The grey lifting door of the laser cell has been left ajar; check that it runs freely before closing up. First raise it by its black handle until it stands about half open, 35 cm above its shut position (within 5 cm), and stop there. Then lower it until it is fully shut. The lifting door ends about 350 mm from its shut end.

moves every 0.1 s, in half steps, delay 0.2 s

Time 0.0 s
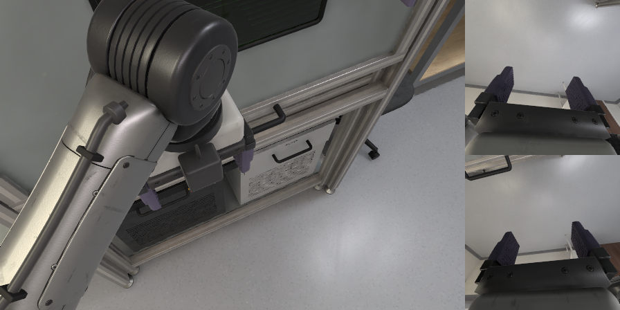C561 R570588369497600499591503541094e639575340 L485589293500600499591500542094e450580228

hold
R500502500 L500502500
R500510500e500510500 L500510500e500510500
R500520500e500520500 L500520500e500520500
R500530500e500530500 L500530500e500532500
R500538500e500538500 L500538500e500538500
R500546500e502546501 L500548500e500544500
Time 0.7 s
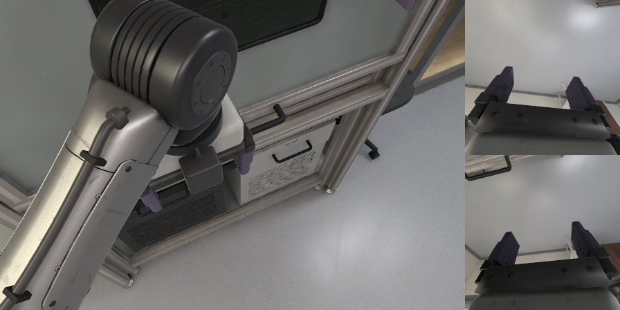C561 R570590369497600499591503541094e640577341 L485591293500600499591500542094e450582228

R500550500e502546501 L500550500e499544497
R500546500e502544501 L500546500e499542497
R500544500e502542501 L500542500e500542500
R500538500e500538500 L500538500e500538500
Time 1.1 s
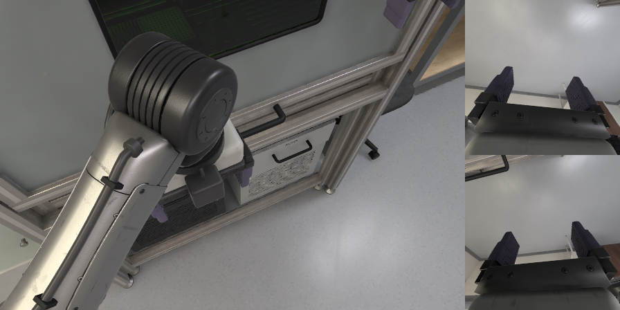C561 R570599369497600499591503541094e640585341 L485601293501600499591500542094e450590228

R500536500e500536500 L500536500e500538500
R500536500e500536500 L500536500e500536500
R500534500e500534500 L500534500e500536500
R500536500e500536500 L500536500e500536500
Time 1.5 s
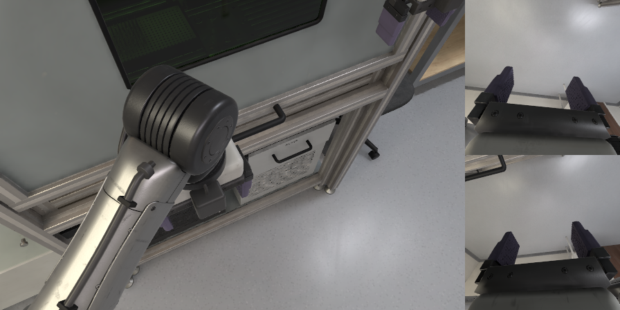C561 R570608369497600499591503541094e640594341 L485609293500600499591500542094e450598228

R500534500e498534499 L500534500e500534500
R500540500e500540500 L500540500e500540500
R500540500e500540500 L500540500e500540500
R500538500e500538500 L500538500e500538500
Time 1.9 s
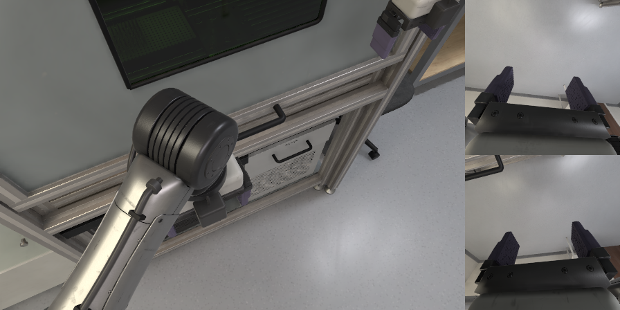C561 R570615369497600499591503541094e640601341 L485616293500600499591500542094e450606228

R500536500e500538500 L500536500e500538500
R500538500e500538500 L500538500e500538500
R500540500e500540500 L500540500e500538500
R500538500e500538500 L500538500e500538500
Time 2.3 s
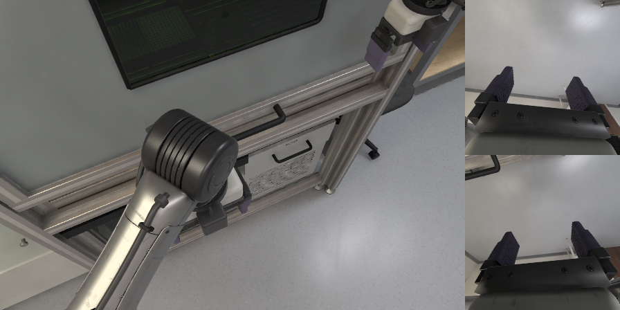C561 R570623369497600499591503541094e640609341 L485624293500600499591500542094e450614228

R500536500e500538500 L500536500e500538500
R500536500e500536500 L500536500e500538500
R500536500e500536500 L500536500e500536500
R500534500e500534500 L500534500e500534500
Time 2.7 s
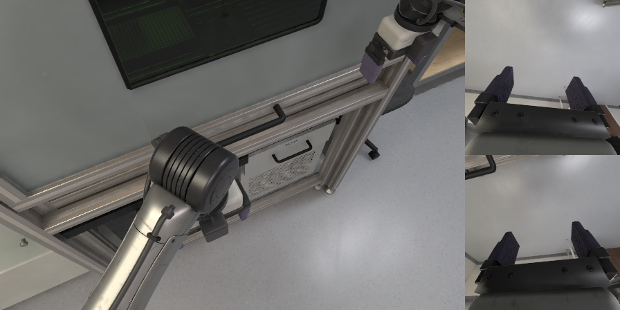C561 R570631369497600499591503541094e640617341 L485632293500600499591500542094e450622228

R500532500e500534500 L500534500e500534500
R500534500e500534500 L500534500e500534500
R500534500e500534500 L500534500e500534500
R500534500e500534500 L500532500e500534500
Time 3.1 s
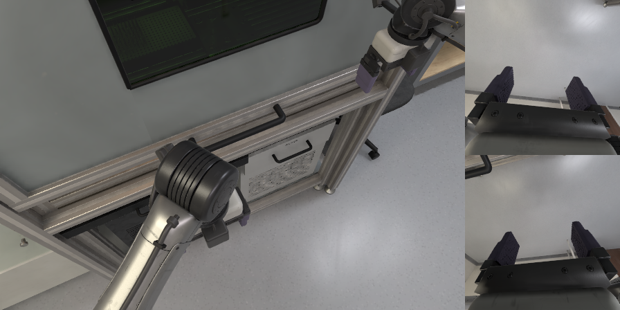C561 R570638369497600499591503541094e640624341 L485639293500600499591500542094e450629228

R500534500e500534500 L500534500e500534500
R500534500e500534500 L500536500e500534500
R500532500e500532500 L500532500e500532500
R500526500e498528499 L500526500e502528501
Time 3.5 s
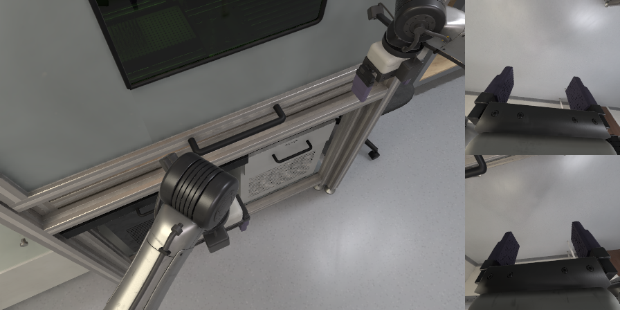C561 R570645369497600499591503541094e640631341 L485646293500600499591500542094e450636228

R500516500e496522498 L500516500e501522503
hold
hold
hold
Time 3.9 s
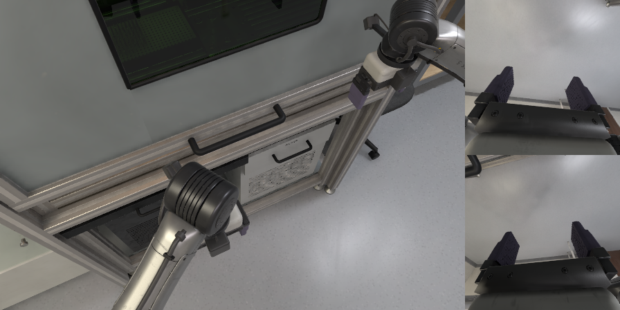C561 R570651369497600499591503541094e640637341 L485652292500600499591500542094e450642228

R500504500
hold
hold
R500500500 L500502504501502503500
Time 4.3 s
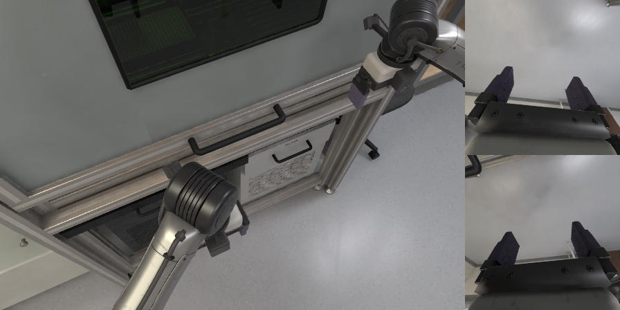C561 R570650369497600499591503541094e639637341 L485652292500600499591500542094e450642228

L502506510504506506500e502488501
L504510515504508511500e504478502
L505512518506510516496e505472503
L509516524509514519500e507474508
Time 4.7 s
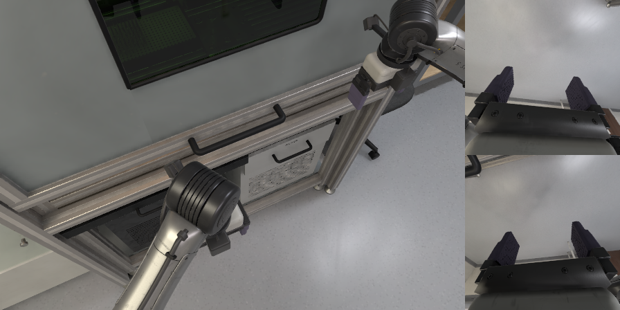C561 R570651369497600499591503541094e639637341 L485652293499600500592501540094e450641229

L509518528509518524495e508474511
L510522531510520527500e510472516
L511522534510520527500e512472517
L513520535512522526500e512470517
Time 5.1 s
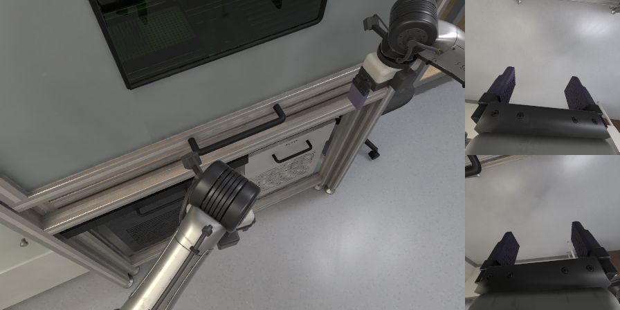C561 R570651369497600499591503541094e639638340 L487655298485599506594512531089e451636230

L510520536511522527496e513476519
L512518536511520527500
L512520536510520527500
L513518535510520527500
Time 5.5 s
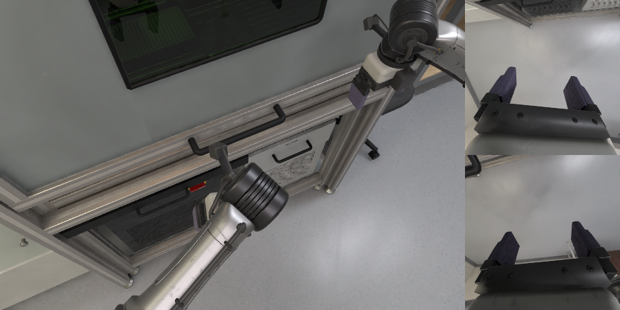C561 R570650369497600499591503541094e639637341 L489660305468593517594529518085e454630234

L511520534511520527496
L513520535511522527500
L514518535510522527500
L514518535510520527500
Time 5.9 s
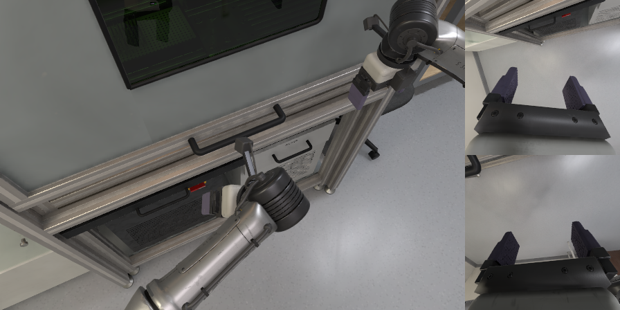C561 R570651369497600499591503541094e639637341 L491664312454584529589546508081e456630240

L513520533511520527497
L513518533511520527500e514500522
L513518535510522527500
L513518535510522527500
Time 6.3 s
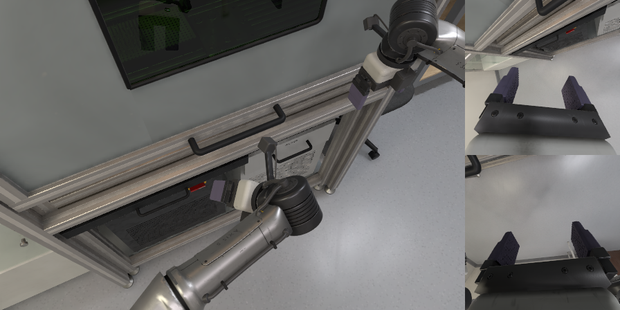C561 R570651369497600499591503541094e639637341 L494668320444571542579562500078e459631245

L513518535512520526496
L515520534512520526500
L517520534511520527500
L518520533510522527500
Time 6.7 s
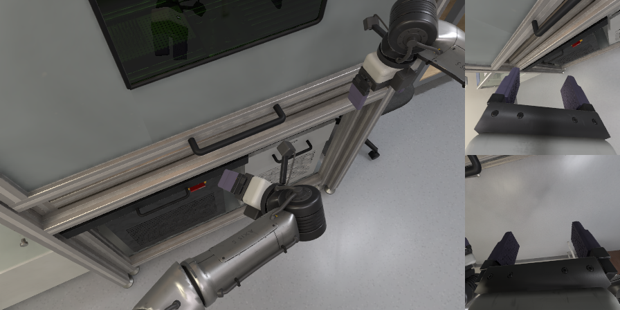C561 R570651369497600499591503541094e639638340 L496672327439557556565576494074e462632250

L515518534510522527496
L515518534510520527500e515504525
L515518534511520527500
L517516534511520527500
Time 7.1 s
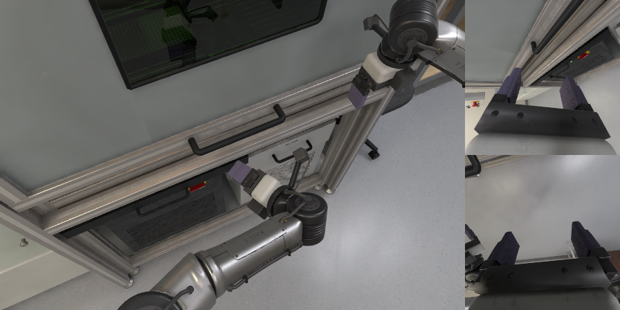C561 R570651369497600499591503541094e639638340 L500676334439540568548587491070e465634255

L517518534510520527497
L517516534510522527500
L518518533511522527500
L516518532510520527500
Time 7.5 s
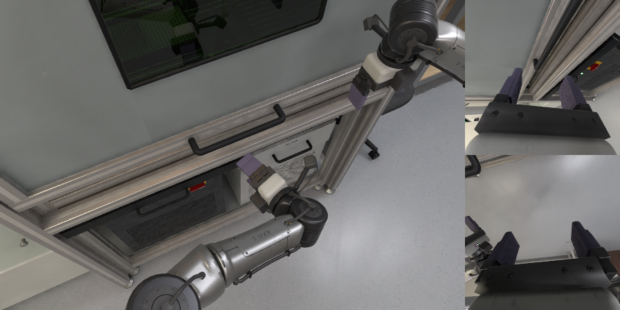C561 R570651369497600499591503541094e640637341 L503679341443523579529595493067e468636260

L515518529509518524496e519508520
L513516524509516519500
L511514518507512514500
L509508513504508511500
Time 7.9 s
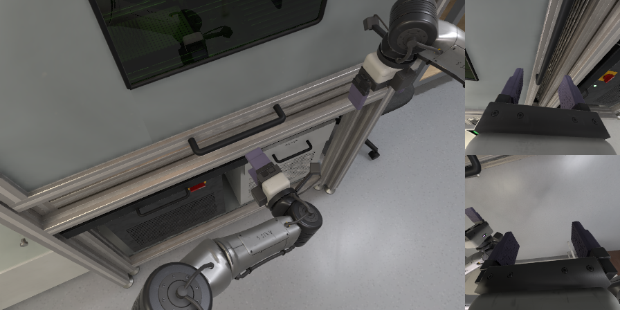C561 R570651369497600499591503541094e639637341 L506683348453507588510599497063e472639264

L505506509503506508500e499516502
hold
L500500500500500500503
hold
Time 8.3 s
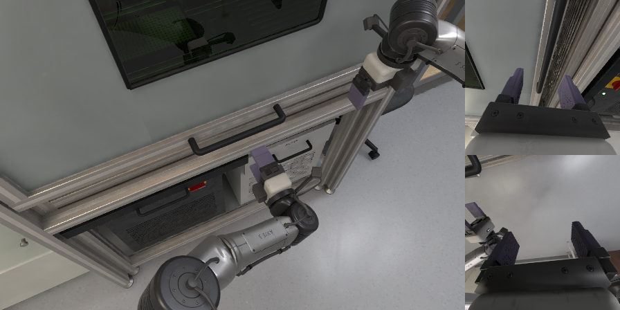C561 R570651369497600499591503541094e639638340 L508685351458500591501600500063e473641266

hold
hold
L498500499500500500503
L498500499500500500495
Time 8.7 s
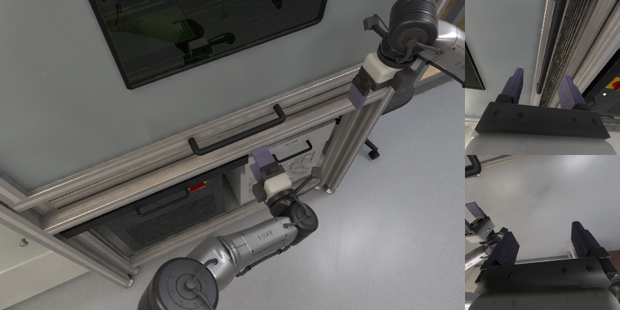C561 R570651369497600499591503541094e639638340 L508685351459500591501600500063e473641266

hold
hold
L498502508500500500505
L494502517
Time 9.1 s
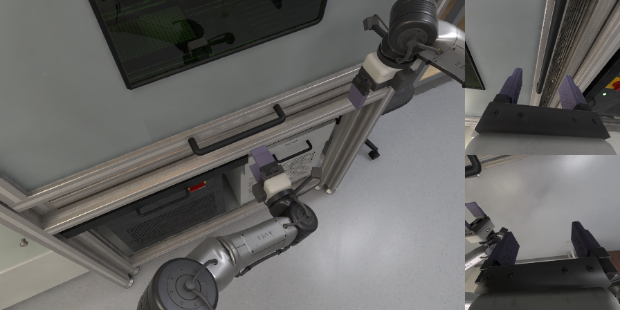C561 R570651369497600499591503541094e639638340 L508685351459500591501600500066e473641266

L489502528
L483504536
L481506542
L479506545e512506512
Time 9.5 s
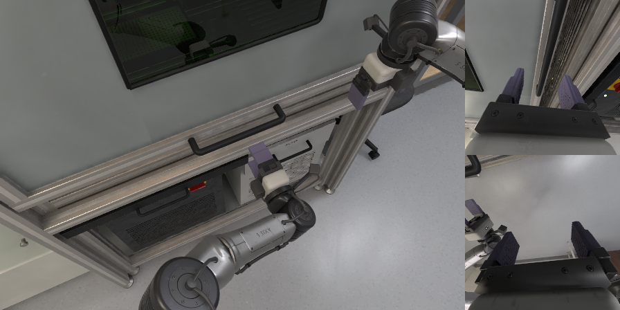C561 R570651369497600499591503541094e639638340 L507685354458500591501600500061e473642267

L481506546
L481506546
L480506543
L481506540e514506513
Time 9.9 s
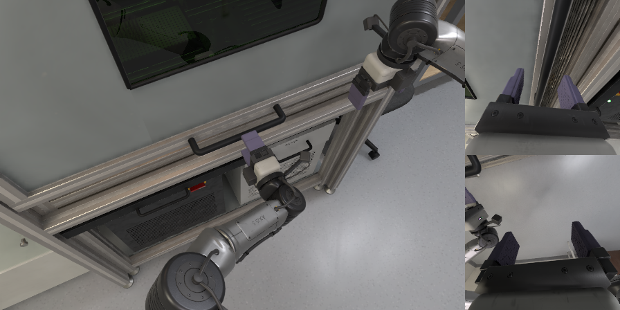C561 R570651369497600499591503541094e639638340 L502687363459500591501600500061e476644269

L486506531
L491502520
L496504509
hold
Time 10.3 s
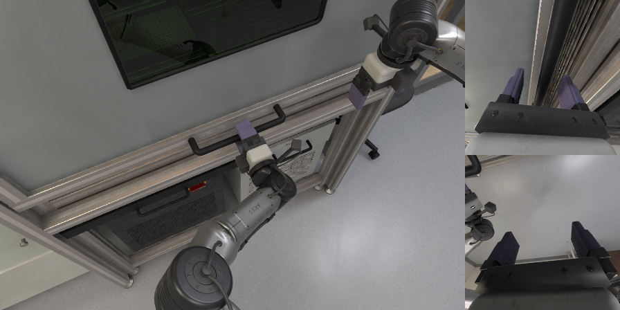C561 R570650369497600499591503541094e639637341 L499687371458500591501600500061e478646272

hold
L500500500500500500460
L500500500500500500460
L500500500500500500460
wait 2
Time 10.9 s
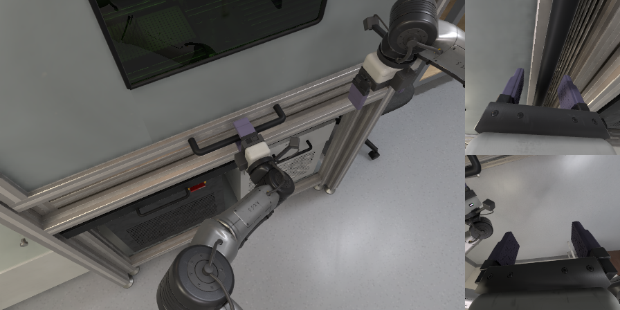C561 R570651369497600499591503541094e640637341 L498688372459500591501600500061e479646272

L500500500500500500460
L500500500500500500460
L500500500500500500465
hold
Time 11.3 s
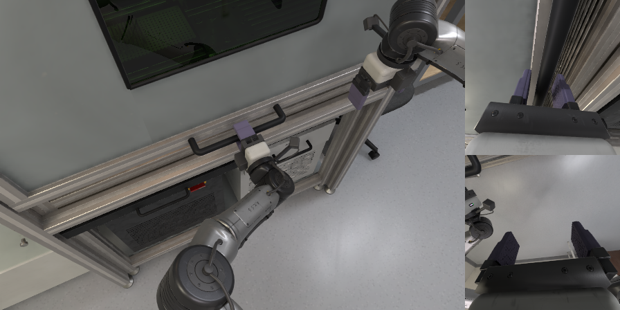C561 R570651369497600499591503541094e640637341 L498688373459500591501600500035e479646272

hold
hold
hold
hold
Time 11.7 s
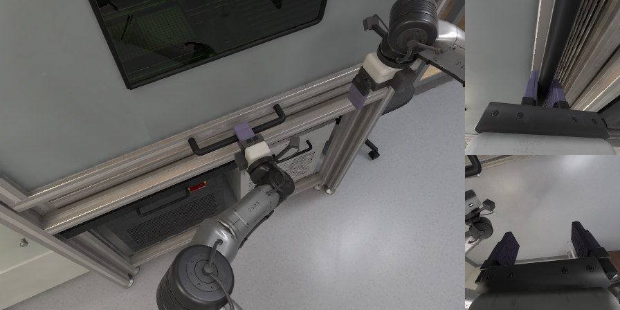C561 R570651369497600499591503541094e640637341 L498688373459500591501600500018e479646272

hold
L500500500
L500496500
L500490500
L500482500
L500472500
L500460500
L500450500e497464492
L501440498
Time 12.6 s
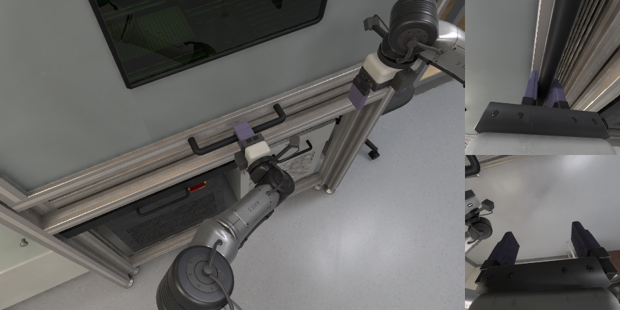C561 R570651369497600499591503541094e640637341 L498687373459500591501600500018e478646272

L500436500
L498434499
L498440499
L498442499e498466490
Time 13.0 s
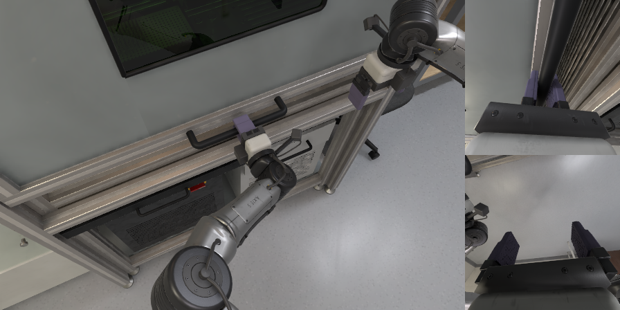C561 R570651369497600499591503541094e639638340 L498678373459501591501600499018e478640270

L498442499
L498440499
L500440500
L500442500e502468492
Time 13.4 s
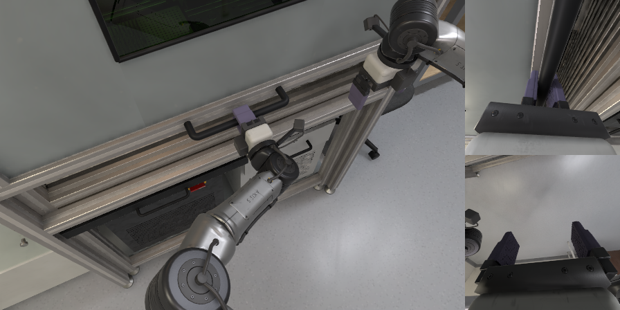C561 R570651369497600499591503541094e639638340 L498669373459501591501600499018e477634268

L500442500
L500440500
L500438500
L500438500e504466491
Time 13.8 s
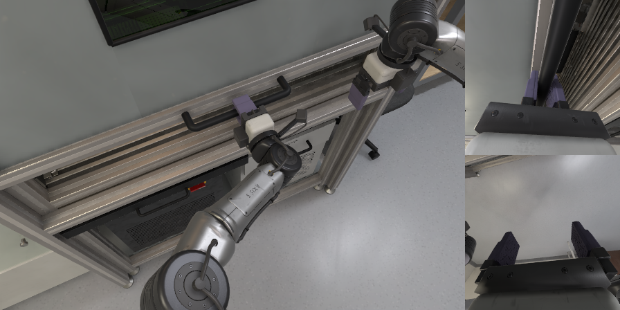C561 R570651368497600499591503541094e639638340 L498659373459502591501600499018e477628267

L500438500
L500438500
L502436501
L502438501
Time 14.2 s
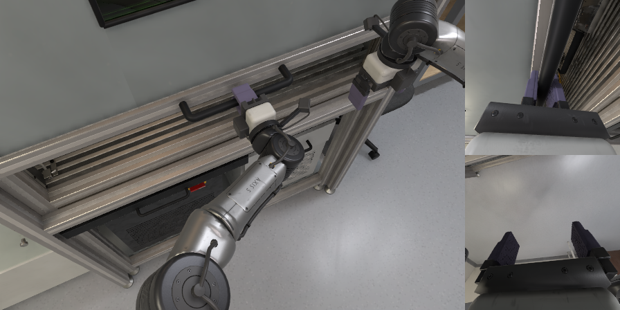C561 R570651368497600499591503541094e639638340 L498650373459502591501600499018e477623265

L502438501e506468492
L502442501
L502448501
L502454501
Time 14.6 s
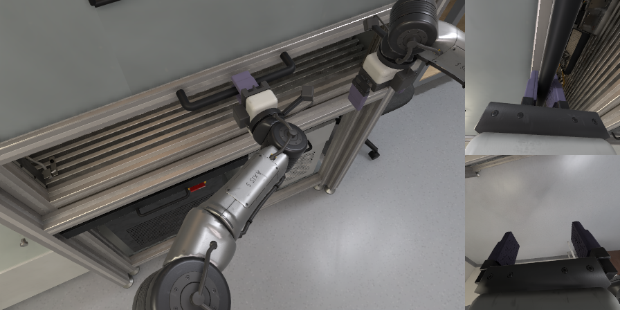C561 R570651368497600499591503541094e639638341 L498641373459502591501600499018e478618263

L502460501
L502462501
L502470501
L500476500
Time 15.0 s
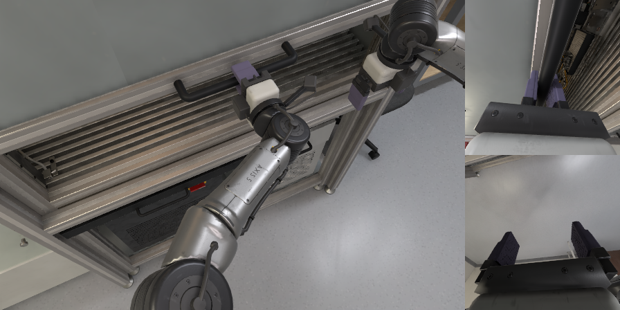C561 R570651368497600499591503541094e639637341 L498634373459502591501600499018e478614262

hold
hold
hold
hold
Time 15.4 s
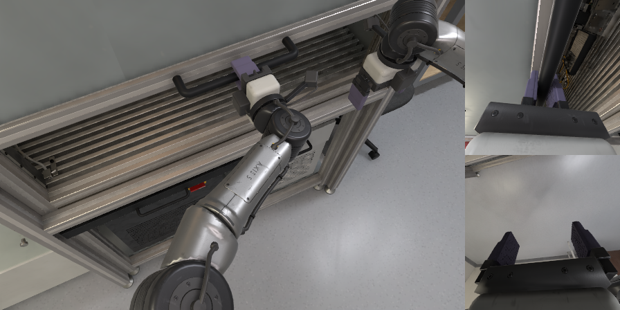C561 R570651368497600499591503541094e639637341 L498631373459501591501600499018e479613261

hold
hold
hold
hold
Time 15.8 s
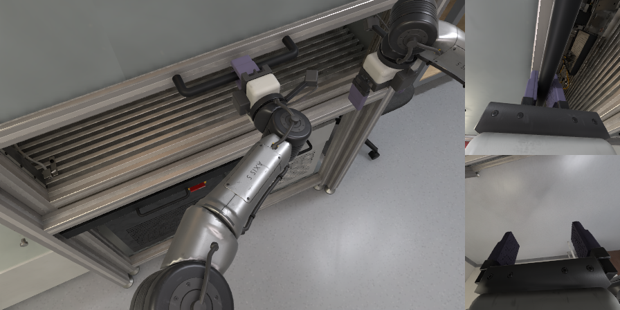C561 R570651368497600499591503541094e639637341 L498630372459501591501600499018e479613261

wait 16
L500498500e504496500
L500504500
L499512502
L499522502
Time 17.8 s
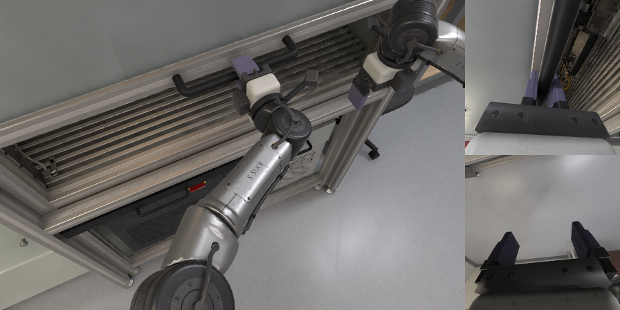C561 R570651368497600499591503541094e639638341 L498630372459501591501600500018e479613261

L499536502
L499552502
L500564500
L502568501e498530514
